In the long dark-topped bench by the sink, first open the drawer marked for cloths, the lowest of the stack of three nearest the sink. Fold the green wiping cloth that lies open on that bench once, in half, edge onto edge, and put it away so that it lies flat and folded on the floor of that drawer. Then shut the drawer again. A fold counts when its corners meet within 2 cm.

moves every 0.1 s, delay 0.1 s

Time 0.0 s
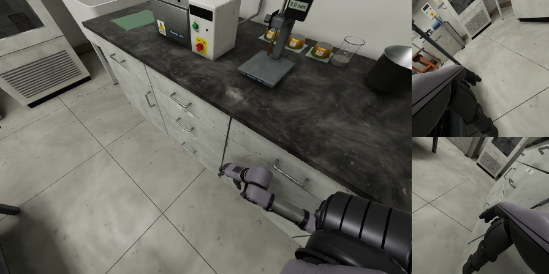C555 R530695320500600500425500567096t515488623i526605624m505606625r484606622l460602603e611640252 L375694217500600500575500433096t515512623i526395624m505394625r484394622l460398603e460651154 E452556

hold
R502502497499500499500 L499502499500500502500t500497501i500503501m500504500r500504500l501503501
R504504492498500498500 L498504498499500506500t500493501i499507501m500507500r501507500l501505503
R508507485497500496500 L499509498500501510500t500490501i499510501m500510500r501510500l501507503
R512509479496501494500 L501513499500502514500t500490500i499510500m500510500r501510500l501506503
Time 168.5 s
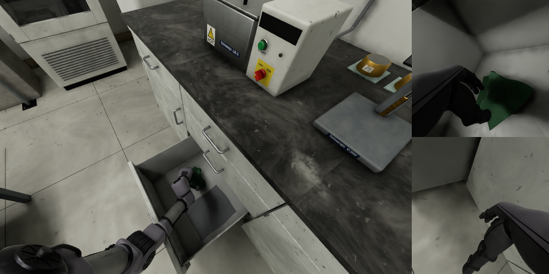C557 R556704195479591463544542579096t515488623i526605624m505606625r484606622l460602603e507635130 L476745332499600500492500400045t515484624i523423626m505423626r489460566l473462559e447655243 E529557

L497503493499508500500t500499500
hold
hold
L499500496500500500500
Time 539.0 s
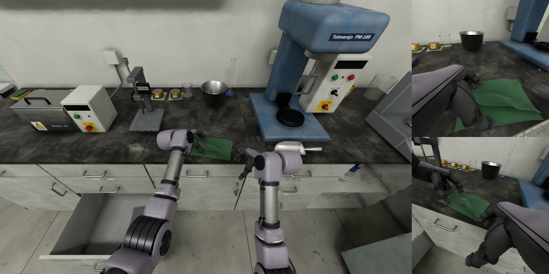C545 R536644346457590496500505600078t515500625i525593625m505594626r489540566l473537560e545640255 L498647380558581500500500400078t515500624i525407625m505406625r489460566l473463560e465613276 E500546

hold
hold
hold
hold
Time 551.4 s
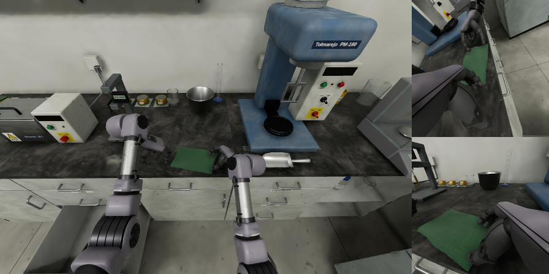C545 R508651361437578505500493600064t515507625i524586626m505587625r488541560l473538554e534637256 L448642355481598493409480464070t515496624i524411625m505411625r489460566l473463560e444615278 E500546

R511474494501500499500t500496500i500505500m500505500r500499505l500499505 L539498516t500496500i500505500m500505500
R518478487501500497500t500493500i501509500m500508500r500499505 L538499515t500496500i500504500m500504500
R514489488i501507500 L523500508i500502500m500502500
R506497494 Lt500487499i499507499m500505499r500500498l500500498
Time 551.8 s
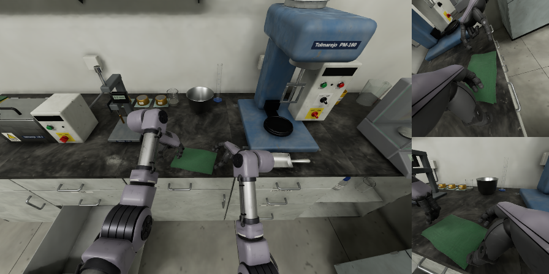C545 R513642358439579507500492600074t515502625i525592626m505592625r489540565l473538559e534637256 L463642360481598492409480465055t515489624i524419625m505418625r489460566l473463560e454607281 E500546

L499500500t500499500i500501500m500501500r500500501l500499500
Lr500500501l500500501
Lt500505500l500500501
R501500500 L501500500
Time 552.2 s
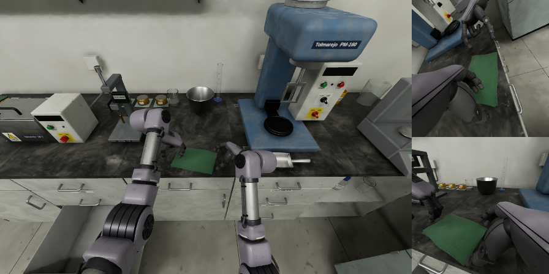C545 R514642357439579506500492600078t515500625i525593626m505593625r489540566l473538559e535637255 L463642361481598493409480464051t515486624i523421625m505420625r489460566l473462560e455606281 E500546

R504498496 L509503502501501498500
R509494493501500499500 L520506505502501495500
R515491489502500498500 L529508506502501493500
R519490487502500497500 L532508507502502493500
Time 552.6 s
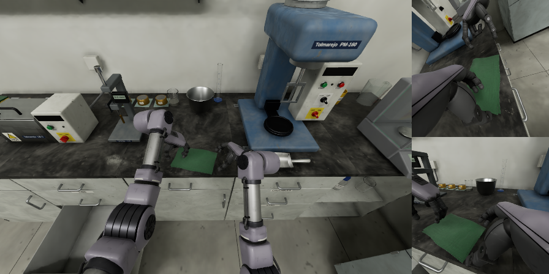C545 R516640355440580507500491600078t515500625i525593626m505593625r489540566l473538559e536638255 L469644362486599494408485465052t515487624i523420625m505419625r489460566l473462560e456606281 E500546

R519489487501500497500 L532509507503502493500
R519489487501500497500 L532509508503502493500
R519489486502500497500 L527510506503501493500
R519489486502500497500 L520511505502501495500
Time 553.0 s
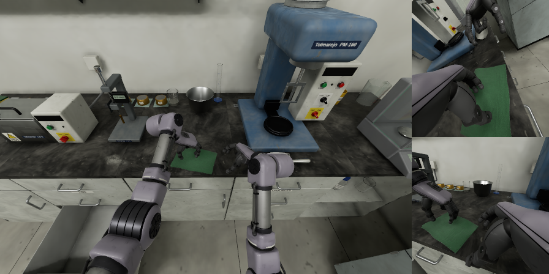C545 R525636349444582509500488599078t515500625i525593626m505593625r489540566l473538559e539641253 L483647365495600498406495467052t515487624i523420625m505419625r489460566l473462560e460603281 E500546

R518488486502500498500 L512513502501501497500
R518490487501500498500 L504510501
R515491489501500498500 L500509500
R511493492 L499509500
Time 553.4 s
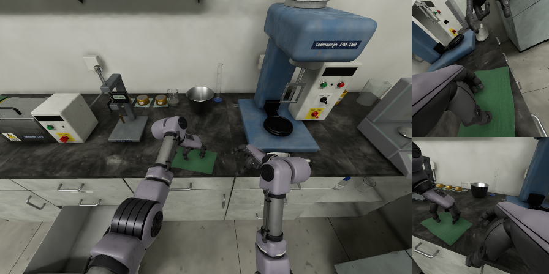C545 R532631344447584512500486599078t515500625i525593626m505593625r489540566l473538559e544643251 L487652366499600499405499468052t515487624i523420625m505419625r489460566l473462560e461601282 E500546

R506496496500500499500 L495506501500496500500
L490502503500492500500
L486502503500489500500
L484502503500488500500
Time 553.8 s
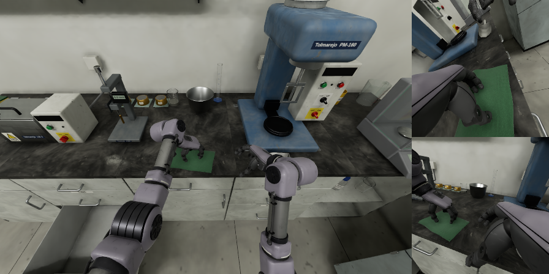C545 R535630342448584512499485599078t515500625i525593626m505593625r489540566l473538559e547644250 L485653367500600500408499461052t515487624i523420625m505419625r489460566l473462560e460604281 E500546

L483502502500486500500m500501500
L483502502500485501500
L481502502500485501500
L481502502500485501500
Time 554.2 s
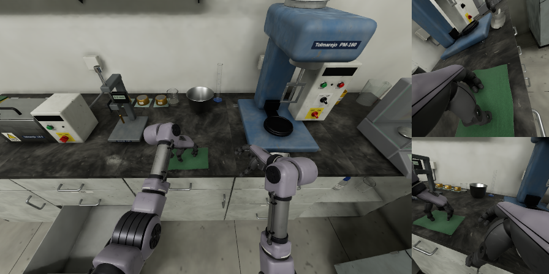C545 R535630342448584512499485599078t515500625i525593626m505593625r489540566l473538559e547644250 L478653368500600500417500444052t515487624i524420625m505420625r489460566l473462560e459612278 E500546

L480501502500484501500
L480502502499483500500m500500501
L480502501499483500500
L479502501500483501500
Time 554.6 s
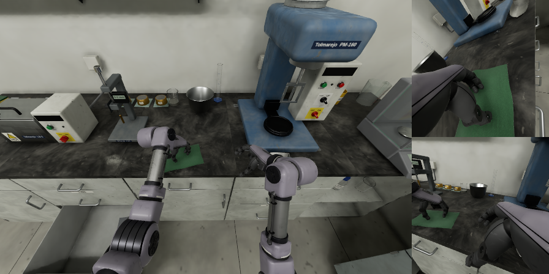C545 R535630342448584512499485599078t515500625i525593626m505593625r489540566l473538559e547644251 L470653369500600499432500426052t515487624i523420625m505420625r489460566l473462560e457618275 E500546

L478502500500482501500
L479502499499482501500
L479502499499481500500
L480502499499482500500
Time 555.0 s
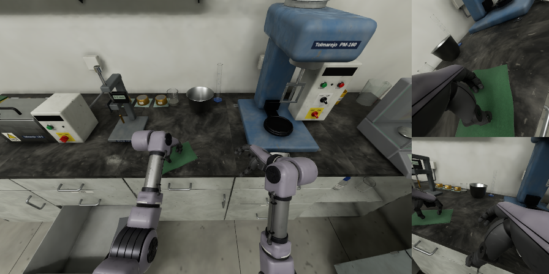C545 R535630342448584512499485599078t515500625i525593626m505593625r489540566l473538559e547644251 L462653370500600500453500412052t515487624i523420625m505420626r489460566l473462560e456622272 E500546

L479502498500482501500
L479502497500482501500
L480502497499481500500
L480502497499481500500m500500499
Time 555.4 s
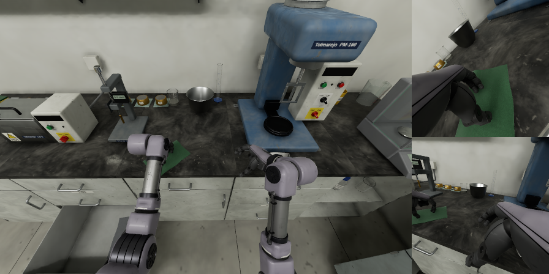C545 R535630342448584512499485599078t515500625i525593626m505593625r489540566l473538559e547644251 L453653369500600500478500403052t515487624i523420625m505420626r489460566l473462560e455626269 E500546

L480502496499482501500
L481502495499483501500
L481502495499482500500
L481502495499482500500m500500501
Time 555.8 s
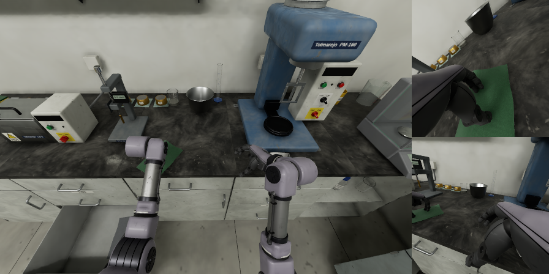C545 R535630342448584512499485599078t515500625i525593626m505593625r489540566l473538559e547644251 L445653368500600500503500400052t515487624i523420625m505420625r489460566l473462560e454628268 E500546

L482502494499483501500i500499500
L483502494499484501500
L484502494500484500500
L485502494500485500500
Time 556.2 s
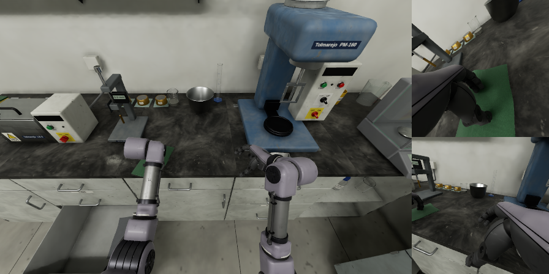C545 R535630342448584512499485599078t515500625i525593626m505593625r489540566l473538559e547644250 L438653366501600500527500404052t515487624i524420625m505420625r489460566l473462560e453630266 E500546

L485502493499486500500m500499500
L486502494499487500500
L487502494499487501500
L489502494499488501500
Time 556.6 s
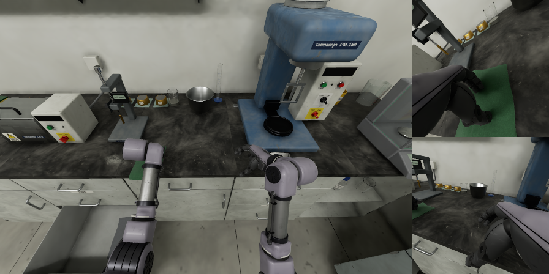C545 R535630342448584512499485599078t515500625i525593626m505593625r489540566l473538559e547644250 L432654364501600500545500411052t515487624i524419625m505420625r489460566l473462560e452631266 E500546

L493502495499492500500
hold
Li500501500
hold
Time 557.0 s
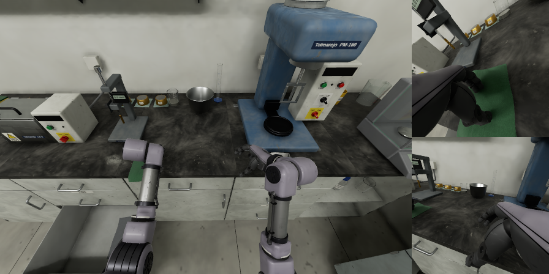C545 R535630342448584512499485599078t515500625i525593626m505593625r489540566l473538559e547644250 L430654363500600500553500415052t515487624i524419625m505420625r489460566l473462560e452631265 E500546

hold
Lm500499501
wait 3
L500502500m500499501
L500501502
L500495502
L500488500500501500500
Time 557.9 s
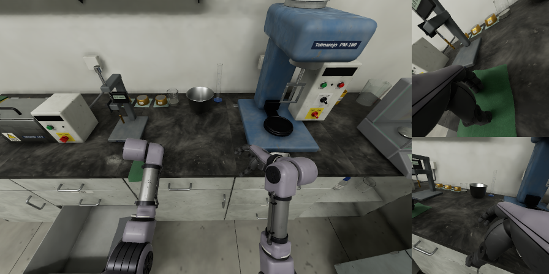C545 R535630342448584512499485599078t515500625i525593626m505593625r489540566l473538559e547644251 L430653363500600500553500415051t515487624i523420625m505421625r489460566l473462560e452631266 E500546

L499479499501507499500m500499500
L499474498503514499500m500500499
L498475496506517500500
L498480495508517501500
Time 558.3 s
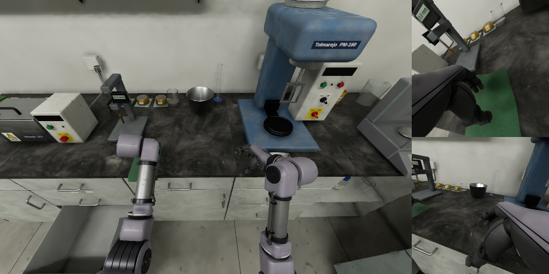C545 R535630342448584512499485599078t515500625i525593626m505593625r489540566l473538559e547644251 L430646363501600502544501410052t515487624i523420625m505419626r489460566l473462560e450630267 E500546

L499484494511516502500
L499488494513513503500
L499492492514511503500
L499495492515510504500
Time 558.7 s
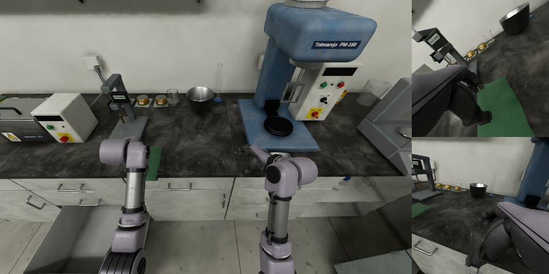C545 R535630342448584512499485599078t515500625i525593626m505593625r489540566l473538559e547644251 L429638361500599517523516404052t515487624i523420625m505419625r489460566l473462560e447636261 E500546

L499497491516508504500
L500499491517507504500
L500500490518506503500
L501501489518505503500
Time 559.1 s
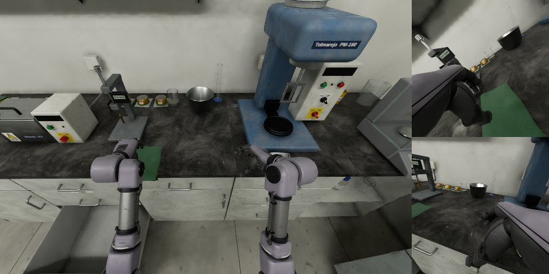C545 R535630342448584512499485599078t515500625i525593626m505593625r489540566l473538559e547644251 L429636358497592539509539408052t515487624i523420625m505419625r489460566l473462560e444645250 E500546

L501502488518504503500
L501502488519503503500
L501503488519503502500
L501504486519503502500
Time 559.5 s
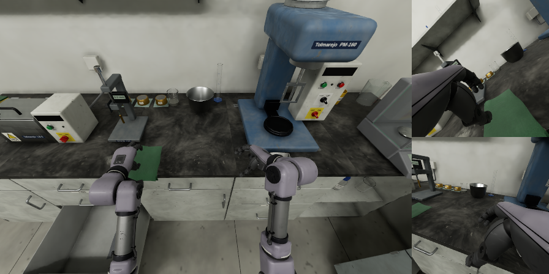C545 R535630342448584512499485599078t515500625i525593626m505593625r489540566l473538559e547644251 L429636355496578562502562422052t515487624i523420625m505419625r489460566l473462560e443652236 E500546

L501505485519502502500
L501506484519502501500
L502508483519502501500
L501510481519502501500
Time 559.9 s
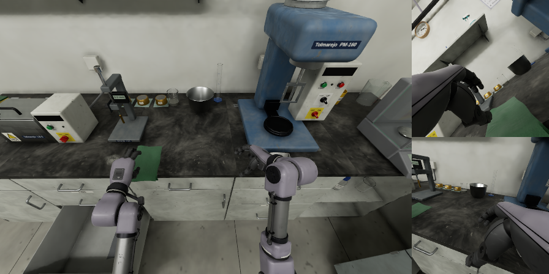C545 R535630342448584512499485599078t515500625i525593626m505593625r489540566l473538559e547644251 L430637349497558581497581442052t515487624i523420625m505419625r489460566l473462560e441657222 E500546

L501512480519502500500
L501513478519502500500
L501517476520501500500
L501519475520501500500
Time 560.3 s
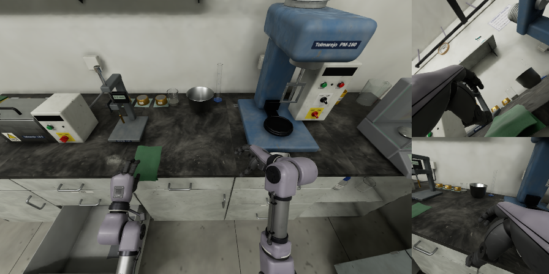C545 R535630342448584512499485599078t515500625i525593626m505593625r489540566l473538559e547644251 L430641341499534594495594466052t515487624i523420625m505419625r489460566l473462560e441659209 E500546

L500523475519501499500
L501525476518501499500
R500500500 L501529480517501499500
L501529486516501499500
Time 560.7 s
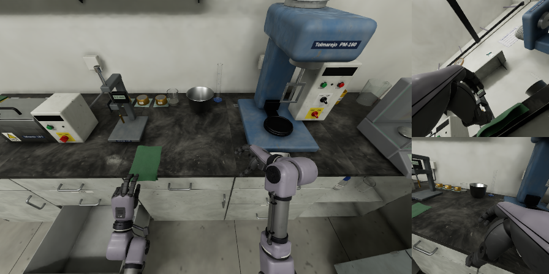C545 R535630342448584512499485599078t515500625i525593626m505593625r489540566l473538559e547644251 L430649331500508600496600492052t515487624i523420625m505419625r489460566l473462560e441660203 E500546

L501523499512501499500
L501515510507500499500
L501507511
hold
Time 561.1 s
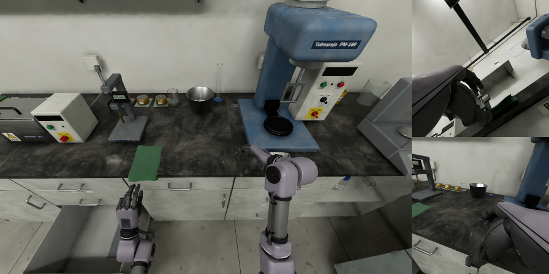C545 R535630342448584512499485599078t515500625i525593626m505593625r489540566l473538559e547644251 L431658328501490600497599510052t515487624i523420625m505419625r489460566l473462560e442659211 E500546

hold
hold
hold
R500499501 L500499501
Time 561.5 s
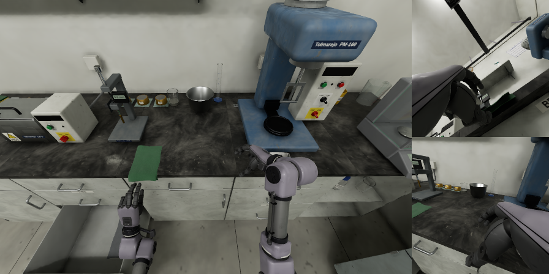C545 R535630342448584512499485599078t515500625i525593626m505593625r489540566l473538559e547644251 L431659329500490600497599510052t515487624i523420625m505419625r489460566l473462560e442659213 E500546

R500499500e500504503 L500499501e499506498
Re500507506 Le499512496
Re500510508 Le499516494
Re500510509 Le499517494
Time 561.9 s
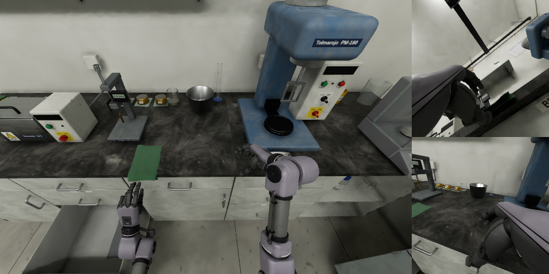C545 R535628342448584512499485599078t515500625i525593626m505593625r489540566l473538559e547643252 L431657330500490600497599510052t515487624i523420625m505419625r489460566l473462560e442659212 E500546

Re500511510 Le499519494
Re500511511 Le499521494
Re500511512 Le499521494
Re500511511 Le499521495
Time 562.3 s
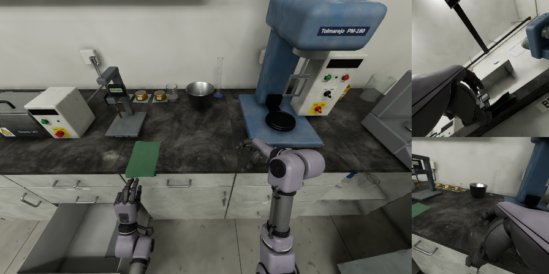C545 R535620342448584512499485599078t515500625i525593626m505593625r489540566l473538559e547640256 L431649330500490600497599510052t515487624i523420625m505419625r489460566l473462560e442659209 E500546

Re500510510 Le499519497
Re500508508 Le499516498
R500500500e500506506 L500501500e499512498
Re500505504 Le499509499
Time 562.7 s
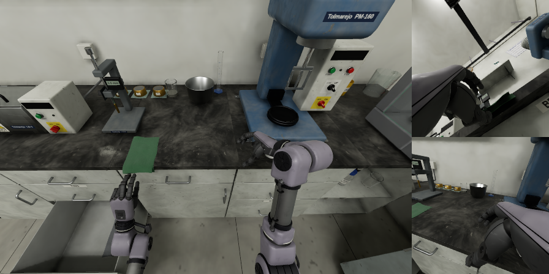C545 R535612342448584512499485599078t515500625i525593626m505593625r489540566l473538559e546636260 L431641330500490600497599510052t515487624i523420625m505419625r489460566l473462560e442659207 E500546

hold
hold
hold
hold
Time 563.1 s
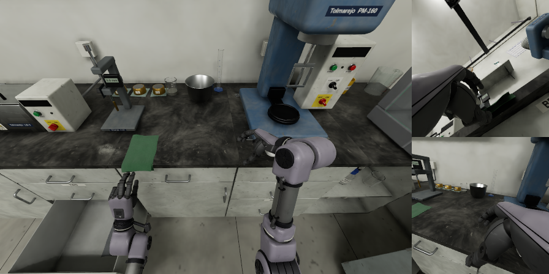C545 R535610342448584512499485599078t515500625i525593626m505593625r489540566l473538559e546635261 L431639330500490600497599510052t515487624i523420625m505419625r489460566l473462560e442660207 E500546

hold
L500502501506500499500t500498500i500502500m500502500
L500505503511500499500t500495500i500505500m500505500
L500506505514500499500
L500506505515500499500t500495500i500502500m500502500
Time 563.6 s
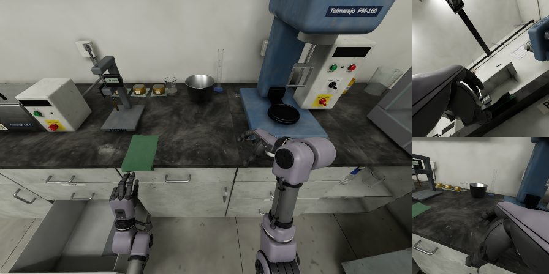C545 R535610342448584512499485599078t515500625i525593626m505593625r489540566l473538559e546635261 L431640330500482598498598518048t515485624i523422625m505421625r489460566l473462560e442659211 E500546

L500507505515501499500t501485498i499507499m500506499r500500497l500500498
L500507505515501499500t500499500i500501500m500501500r500500499l500500499
L500506506515500499500i500499500r500500501l500500501
L500505507514500499500l500500501
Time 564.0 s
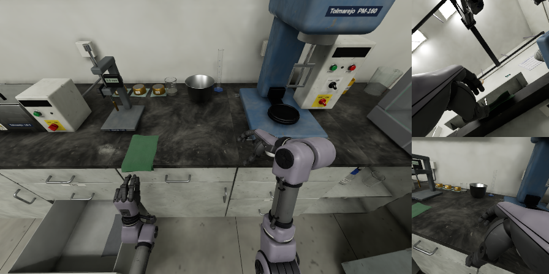C545 R535610342448584512499485599078t515500625i525593626m505593625r489540566l473538559e546635261 L431641332501464593499593536033t516475623i523428625m505426625r489460565l473462559e443657225 E500546

L500502510509500500500r500500501
L500498513
L499496512t500501500
L499495510500500500500
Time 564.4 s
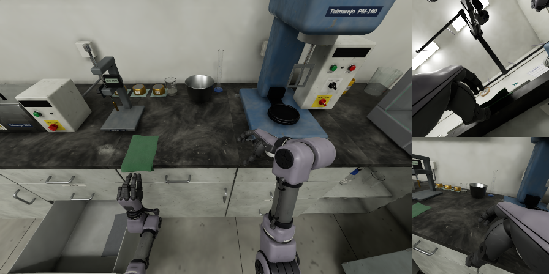C545 R535610342448584512499485599078t515500625i525593626m505593625r489540566l473538559e546635261 L431642335500449586500586551041t515481624i523425625m505425625r489460566l473462559e443651239 E500546

L500492506
L500490502
L500491500498500500500
L500491500497500500500
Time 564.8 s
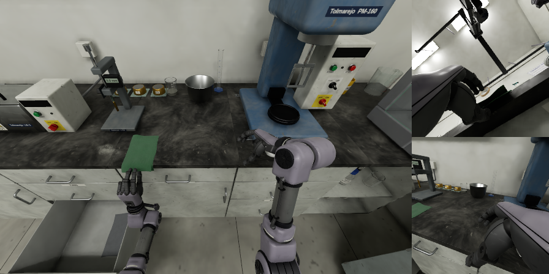C545 R535610342448584512499485599078t515500625i525593626m505593625r489540566l473538559e546635261 L431639338500449586500586551042t515482624i523425625m505425625r489460566l473462559e443650241 E500546

L500491502494500500500t500497500
L500491503491500500500
L500491503490500500500t501493500
L499491503491500500500t501491500
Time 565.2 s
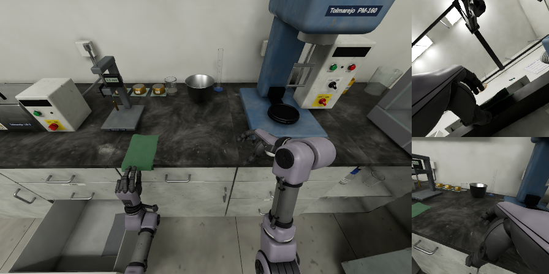C545 R535610342448584512499485599078t515500625i525593626m505593625r489540566l473538559e546635262 L431636338500458591500591542047t514488625i523425625m505425625r489460566l473462559e443654233 E500546

L499494503490500500500t500497500
L500496501491500500500
L500498500495500500500t500502500
hold
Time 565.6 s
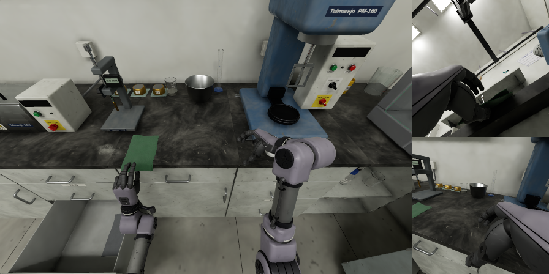C545 R535610342448584512499485599078t515500625i525593626m505593625r489540566l473538559e547635261 L431634340500471596500596529040t515480624i523425625m505425625r489460566l473462559e443657225 E500546

Lt500501500
hold
R500500500
hold
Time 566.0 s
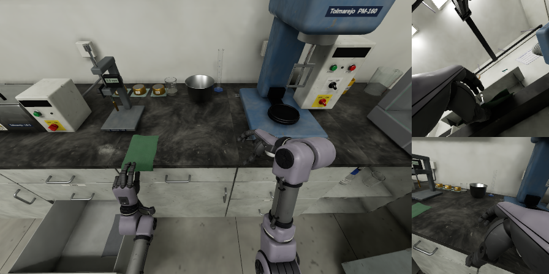C545 R535610342448584512499485599078t515500625i525593626m505593625r489540566l473538559e547635261 L431634340500472596500596528041t515481624i523425625m505425625r489460566l473462559e443657224 E500546

hold
L501501501t500498500i500501500m500502500
Lt500495500i500504500m500505500
L500502501t500495500
